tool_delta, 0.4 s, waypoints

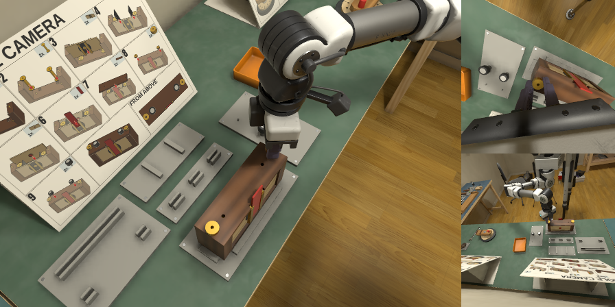R 78 527 349, 0 100 0, 4 0 -100, 21. Camera 636, 1 85 53, 100 -1 0

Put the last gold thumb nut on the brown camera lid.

R500500506500500500493
